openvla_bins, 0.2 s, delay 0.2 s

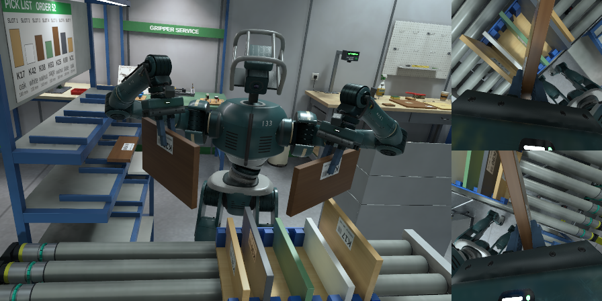R -165 -28 912, 11 98 14, -77 17 -61, 18. L 282 49 892, -31 94 17, -63 -34 70, 18. Base. Camera 1580, 8 -93 -37

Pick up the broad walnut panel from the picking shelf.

128 128 128 128 128 128 18 128 128 128 128 128 128 18 142 138 141
